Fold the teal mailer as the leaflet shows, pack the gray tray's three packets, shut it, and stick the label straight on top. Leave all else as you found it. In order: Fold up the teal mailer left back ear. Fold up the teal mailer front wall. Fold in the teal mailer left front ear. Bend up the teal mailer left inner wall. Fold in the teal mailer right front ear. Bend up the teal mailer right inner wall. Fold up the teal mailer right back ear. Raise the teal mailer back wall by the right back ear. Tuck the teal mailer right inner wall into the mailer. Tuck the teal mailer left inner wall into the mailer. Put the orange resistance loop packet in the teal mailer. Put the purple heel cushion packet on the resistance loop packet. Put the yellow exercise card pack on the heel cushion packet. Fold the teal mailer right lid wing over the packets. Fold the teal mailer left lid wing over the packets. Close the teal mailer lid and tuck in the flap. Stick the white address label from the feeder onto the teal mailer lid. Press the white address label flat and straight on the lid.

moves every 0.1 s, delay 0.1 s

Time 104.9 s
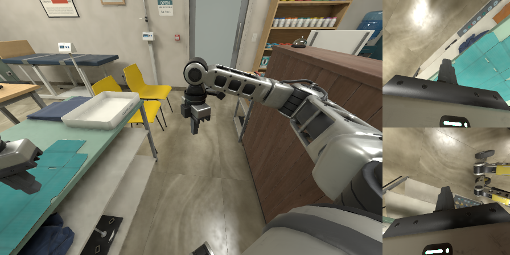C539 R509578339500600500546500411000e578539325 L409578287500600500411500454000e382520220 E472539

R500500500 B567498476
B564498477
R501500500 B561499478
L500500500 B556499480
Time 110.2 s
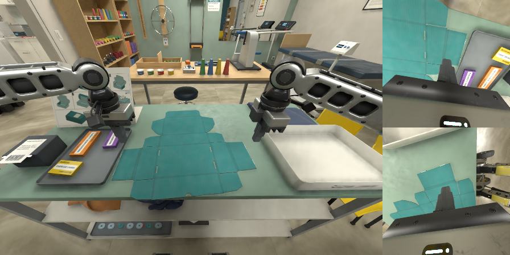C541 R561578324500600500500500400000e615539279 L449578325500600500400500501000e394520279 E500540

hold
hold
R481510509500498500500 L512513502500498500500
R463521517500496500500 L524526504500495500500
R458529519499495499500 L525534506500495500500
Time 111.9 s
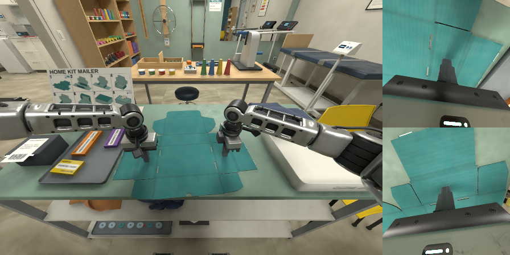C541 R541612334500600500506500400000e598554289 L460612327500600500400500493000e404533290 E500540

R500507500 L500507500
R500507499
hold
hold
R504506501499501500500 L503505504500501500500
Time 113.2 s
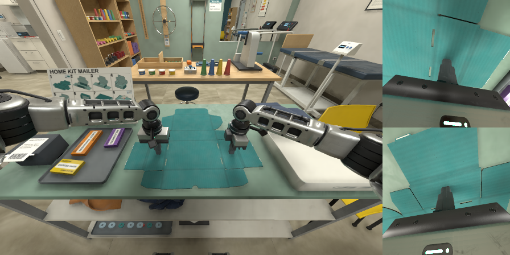C541 R551612339500600500498500400000e601553288 L471612340500600500400500502000e417535298 E500540

L503504503501501500500
hold
hold
R500484502499500501540 L500484504500500499540
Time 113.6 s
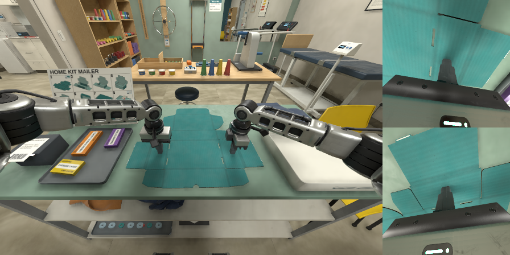C541 R552612340500600501497501400000e602553288 L471612341500600500400500503000e418535298 E500540

R493466505499500503540 L499466509500500499540
R473468511501499510540 L494466523500499498540
R456486516500499516540 L490480537500499497517
R449497521500499519540 L489490546499499496500
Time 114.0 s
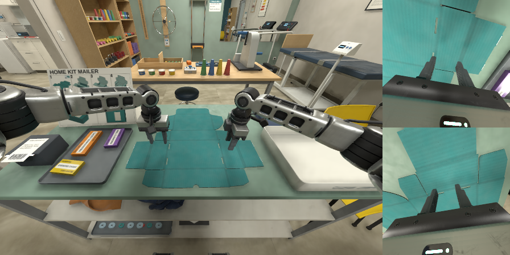C541 R541601344486599500498500400072e598551291 L469600350503600500400503502056e419531299 E500540

R448498521500499520516 L490496545500498496500
R448500520500499519500 L493514533
R452505519501499518500 L496531520501499499500
R469519513501499512500 L498526509
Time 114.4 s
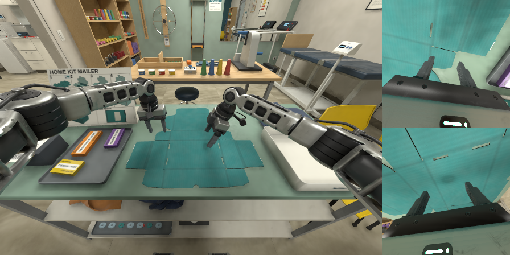C541 R519602353459591500500500400088e585556295 L466605365507600500400507500056e429537302 E500540

R487531505e489513499
R497530501e496510498 Le501497501
R500521500501500501500 L500500500
R500512500
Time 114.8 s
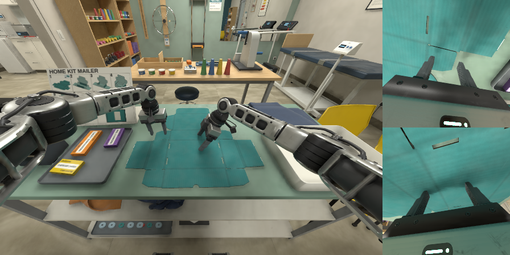C541 R516611355454589500500500400089e582560295 L466607366507600500400507500056e430538303 E500540

R501513500
hold
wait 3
L500501502
L500502503
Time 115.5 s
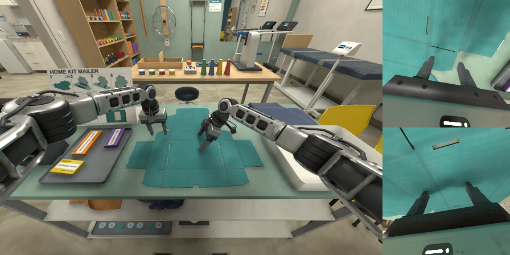C541 R516611355454589500500500400089e582560295 L466607366507600501400507500056e430538303 E500540

hold
hold
hold
L502510500
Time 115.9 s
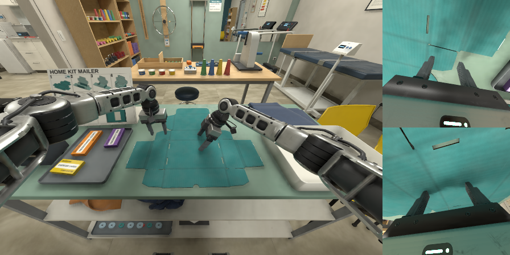C541 R516611355454589500500500400089e582560295 L466607366507600501400507500056e431538303 E500540

L504518500
L507514501
L509504501
L507496501
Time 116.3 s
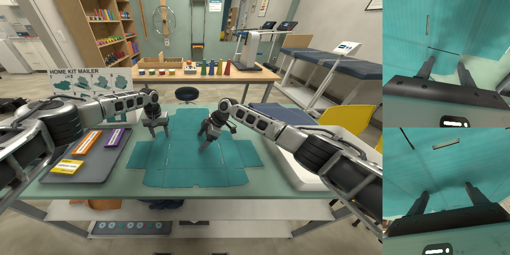C541 R516611355454589500500500400089e582560295 L468612366506600501400506499057e433541303 E500540

L506491501499500499500
L506492501
hold
hold
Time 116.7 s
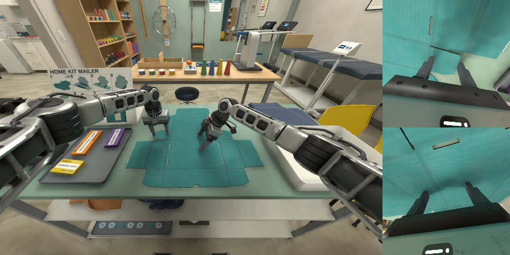C541 R516611355454589500500500400089e582560295 L468609366506600500400506499057e433540303 E500540

hold
L502503501
L500506501e498498498
L498508501
L497507501
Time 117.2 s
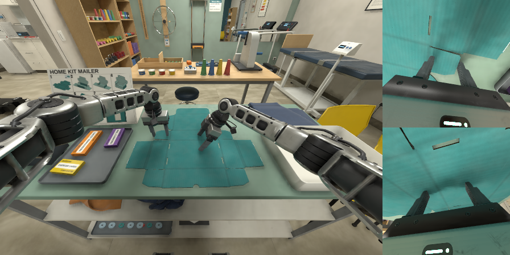C541 R516611355454589500500500400089e582560295 L467611366506600500400506499056e433540303 E500540

L501506500
L506501501
L507494501
L506485501
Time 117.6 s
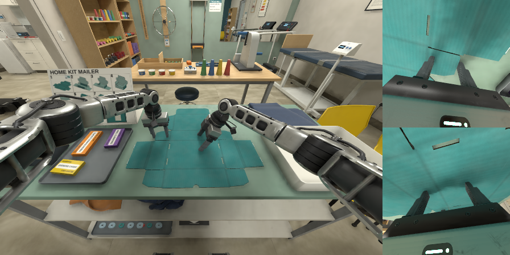C541 R516611355454589500500500400089e582560295 L468612366506600500400506499057e434540303 E500540

L509478501
L513476501
L519476501
L525478501
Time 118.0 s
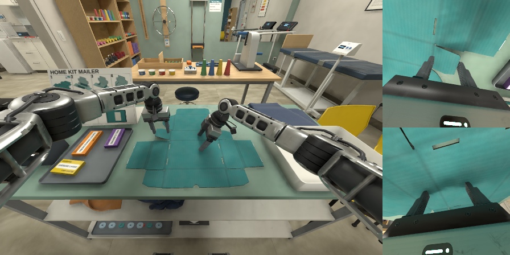C541 R516611355454589500500500400089e582560295 L471602366506600500400506499057e434535304 E500540

L533485501
L537493502500500499483
L537502502
L535511502500500499478
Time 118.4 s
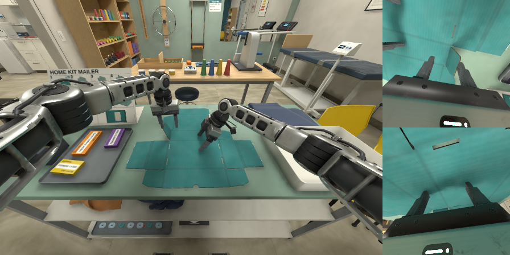C541 R516611355453589500500500400089e581560295 L484596366506600500400506499039e445534305 E500540

L529520502
L522526502
L515528501
L511525501
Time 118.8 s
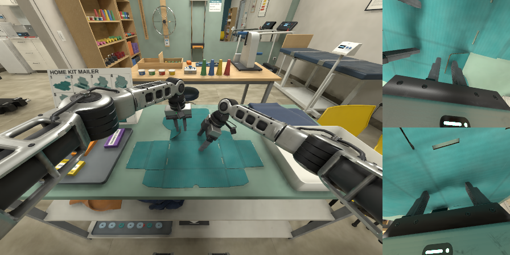C541 R516611355453589500500500400089e582560295 L496605366507600500400507499026e457540304 E500540

L506515501
hold
hold
hold
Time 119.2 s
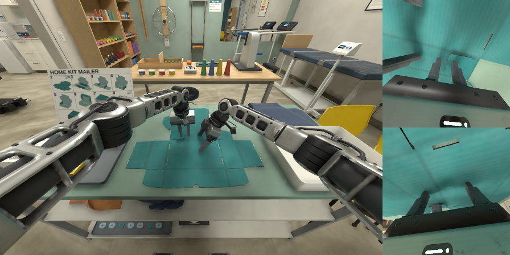C541 R516611355454589500500500400089e582560295 L498610366507600500400507499026e460543304 E500540

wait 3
L498498502
L492483502e486485504
L486465501
L484456500
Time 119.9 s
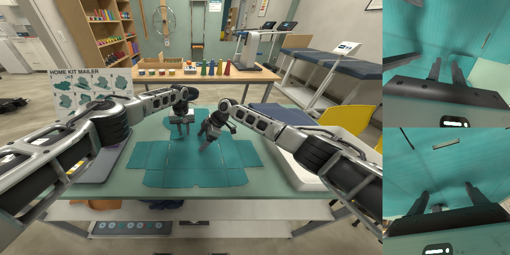C541 R516611355453589500500500400088e582560295 L496604366507600501400507499026e454536305 E500540

L488458500
L493475501
L498493501
hold
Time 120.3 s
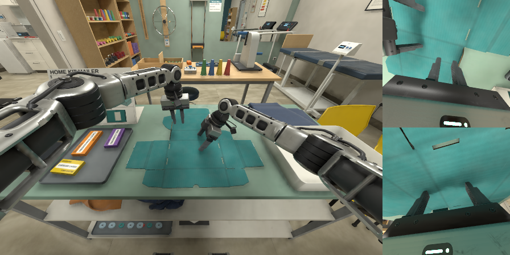C541 R516611355454589500500500400088e582560295 L491589366507600501400507499026e449530306 E500540

hold
hold
hold
hold
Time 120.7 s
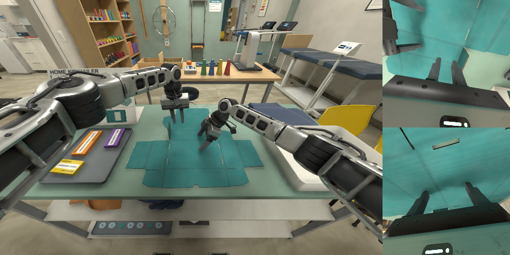C541 R516611355454589500500500400088e582560295 L491589366507600500400507499026e449530305 E500540

hold
L497501486500512502500
L493499471501524503500
L490498465501529503500e461488495
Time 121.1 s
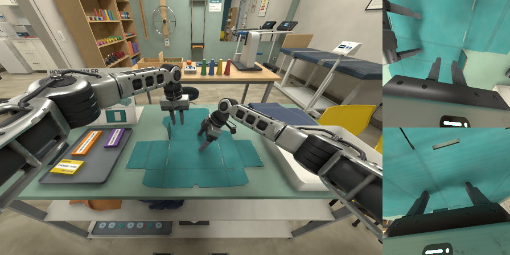C541 R516611355453589500500500400088e582560295 L490589360505600500402505517026e441529305 E500540

L492499465500529503540
L496501465500529503540
L499502464501529503536
L502503464501529502500
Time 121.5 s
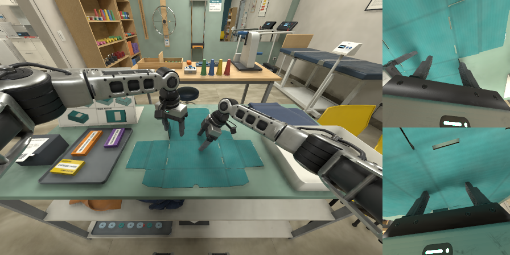C541 R516611355454589500500500400088e582560295 L488589344501600501418500557070e429525302 E500540

L505505464500529502500
L509507463501528502500e492497497
L512508463501528501500e498497499
L513508463501529501500e500500500
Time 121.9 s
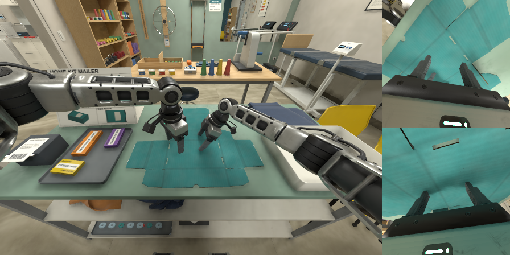C541 R516611355453589500500500400088e582560295 L491591327499600504450496586070e425524301 E500540

L513509464501529501500e503501501
L513512463501528501500e506502502
L512518466501526501500e508506503
L508532478501519501500e509515504
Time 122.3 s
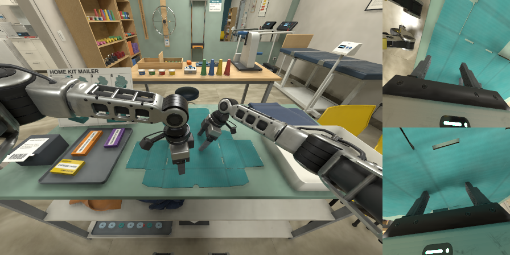C541 R516611355454589500500500400088e582560295 L497596311499600507490493599070e427526302 E500540

L505542490500510500500e508523504
L502530497e504516502
L500511500
L500501502500500500500
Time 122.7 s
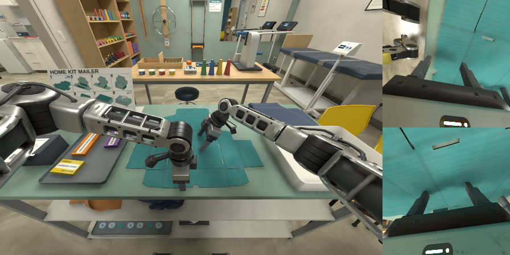C541 R516611355454589500500500400088e582560295 L498608308500600507499493600070e429532303 E500540

hold
L500502502
L500510502
L500517503
L500513507
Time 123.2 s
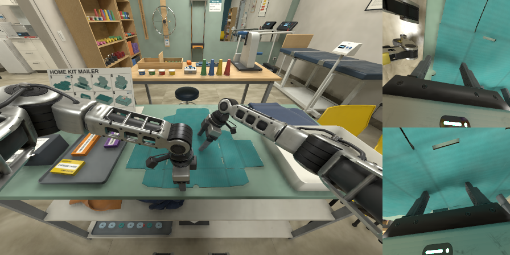C541 R516611355453589500500500400088e582560295 L498612308500600507499493600070e430534303 E500540

L500503510
L499497510
L500492506
L500492504
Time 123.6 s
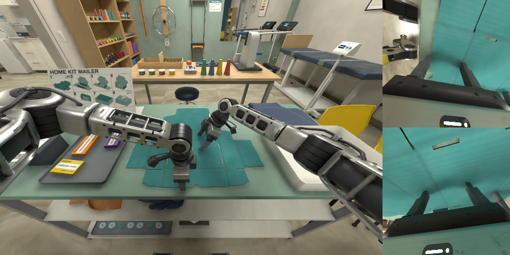C541 R516611355453589500500500400088e582560295 L498611310500600506500494600071e430534303 E500540

L500496504
hold
hold
hold
hold
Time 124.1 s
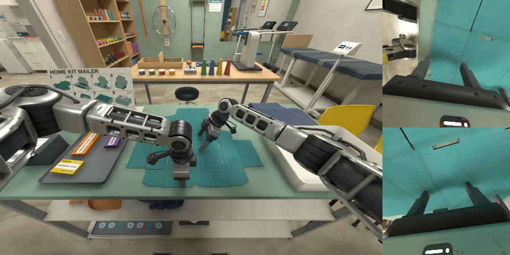C541 R516611355453589500500500400088e582560295 L498609311500600507499493600070e429533303 E500540

L500500500
hold
L500500501
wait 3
L500507496
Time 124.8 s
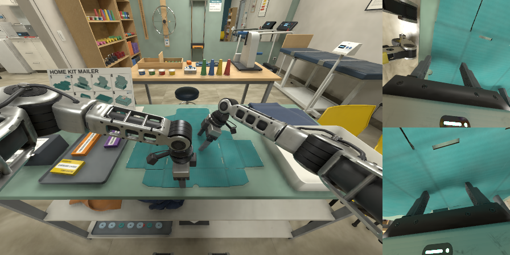C541 R516611355453589500500500400088e582560295 L498609311500600507499493600070e429533303 E500540

L500512492
L500509497
L500503505
L500502509
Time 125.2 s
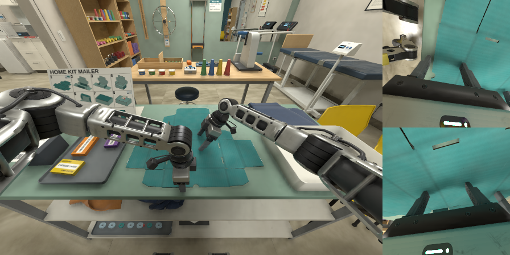C541 R516611355453589500500500400088e582560295 L498612309500600507500493600071e430535303 E500540

L500501510
L500496507
L500491506
L500492505
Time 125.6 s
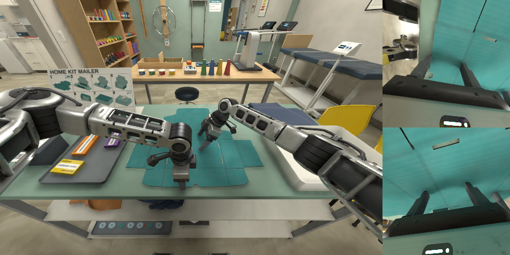C541 R516611355453589500500500400088e582560295 L498610310500600506500494600071e429534303 E500540

hold
hold
hold
L501501502
L501504500
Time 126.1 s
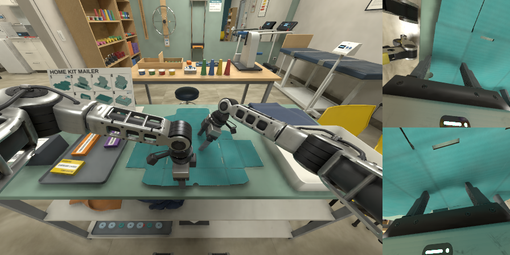C541 R516611355453589500500500400088e582560295 L498610310500600506500494600071e429534303 E500540

L501507498
L500507498
L500505502
L500500507e500497500
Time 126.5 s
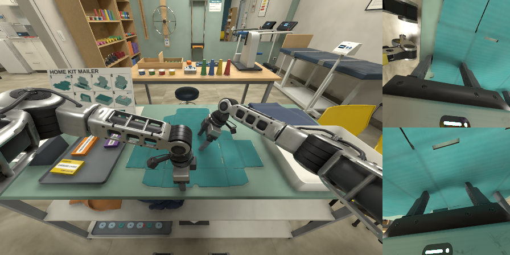C541 R516611355453589500500500400088e582560295 L498612310500600507500493600071e430535303 E500540

L500493508e500491501
L500486507
L500478511
L499474516
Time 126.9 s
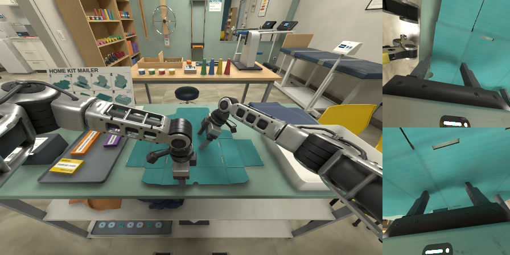C541 R516610355454589500500500400088e582559295 L498606311500600506500494600071e429530303 E500540

L498475522
L497479525
L494486530
L493494533
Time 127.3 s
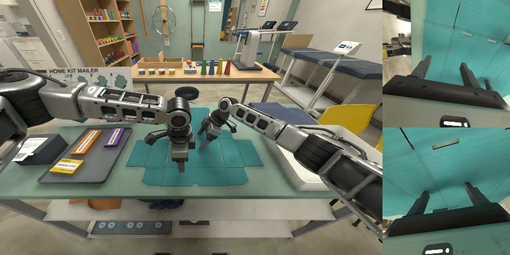C541 R516610355453588500500500400088e582559295 L496596322500600507499493600070e428526302 E500540

L494502534
L497508533e509503503
L499512529
L499513524
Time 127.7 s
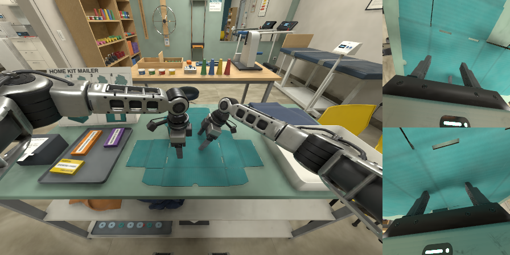C541 R516611355453588500500500400088e582560295 L495599336500600507499493600070e431529303 E500540

L499510514
hold
hold
hold
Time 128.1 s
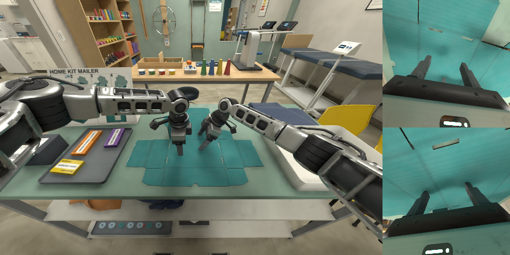C541 R516611355453588500500500400088e582560295 L495602339500600507500493600070e432530304 E500540

hold
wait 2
L500499500
L499488497
L497476493
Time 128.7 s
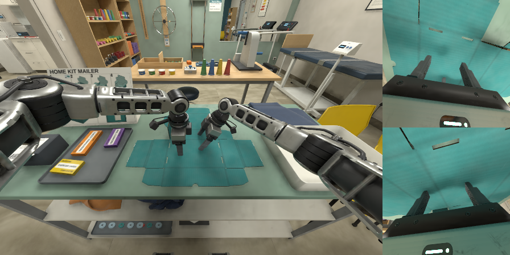C541 R516610355453588500500500400088e582560295 L494599338500600507499493600070e431529303 E500540

L495472490
L494474489
L496485494
L499496499
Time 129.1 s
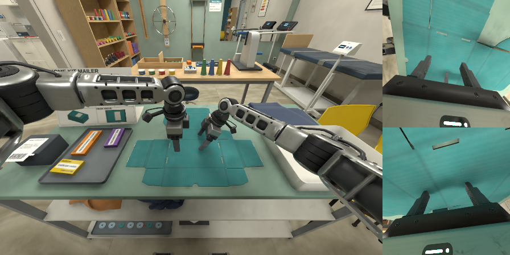C541 R516611355453588500500500400088e582560295 L492589334500600508499492600070e427524302 E500540

hold
L500501501
L500501497
R500515498 L504505482
R500516498 L507508466e495496498
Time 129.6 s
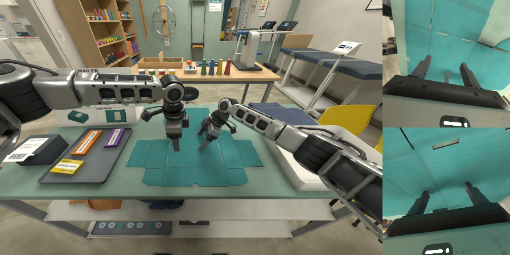C541 R516611355453588500500500400088e581560295 L492589333500600507499493600070e426524302 E500540

L509510458501501500500
L509511459
L508519463
L506527471
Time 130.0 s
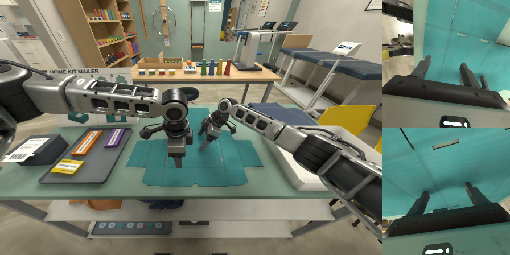C541 R516611355453588500500500400088e581560296 L496594315500600509500491600070e426525302 E500540

L504535484500501500500
L501539496
L500532503
L500520503
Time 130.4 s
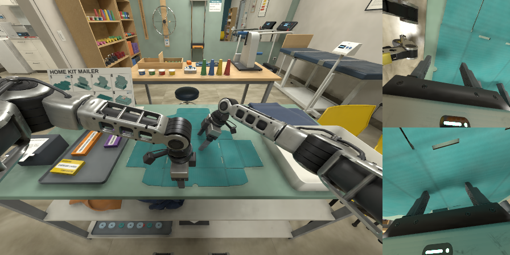C541 R516611355453588500500500400088e581560295 L497608309500600509501491600070e429533303 E500540

L500510502
R500517498 L500503502
L500502504e500498500
L500502506e501497501
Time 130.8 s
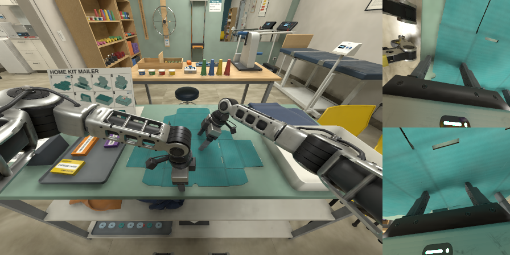C541 R516611355453588500500500400088e581560295 L497612309500600509501491600070e429534303 E500540

L500502508
L500501508
L500499507
L500496505
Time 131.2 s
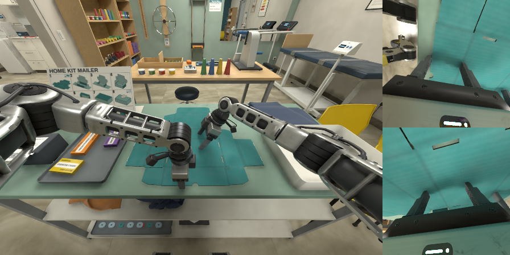C541 R516610355453588500500500400088e581559296 L497610311500600508501492600071e429532303 E500540

L500492505
L500489506
L500487507
L500487508
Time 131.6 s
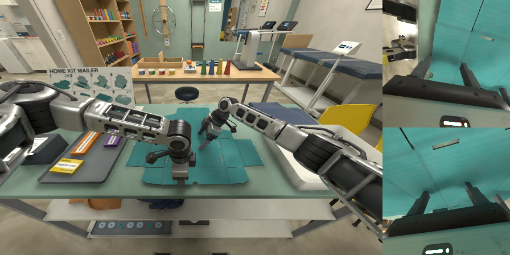C541 R516610355453588500500500400088e581559296 L497607311500600508501492600071e429530303 E500540

L499492507
hold
L500500501
hold
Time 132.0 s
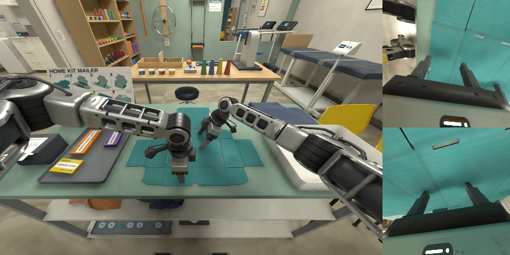C541 R516610355453588500500500400088e582559296 L497604313500600509501491600070e428529303 E500540

L500501500
L500507494499500500500
L500514489498500500500
L500517491
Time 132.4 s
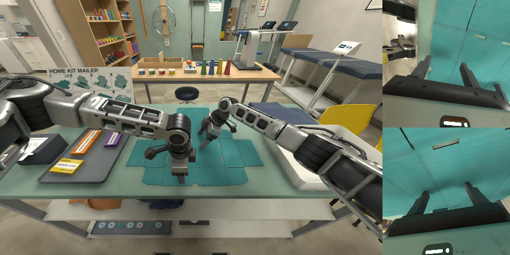C541 R516610355453588500500500400088e582559296 L497606311500600508501492600070e429531303 E500540

L500516498
L500510504
L500504506
L500502508
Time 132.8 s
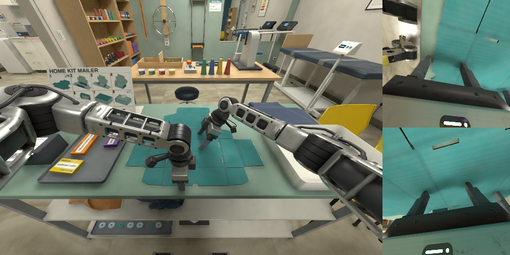C541 R516610355453588500500500400088e581559296 L497611310500600507501493600071e429533303 E500540

L500502510500499500500
hold
hold
L500500506
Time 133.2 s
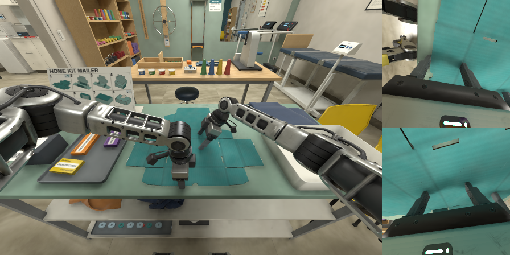C541 R516610355453588500500500400088e581559296 L497611311500600506501494600071e429533303 E500540

L500497506
L500492506
L500488507
L500485509
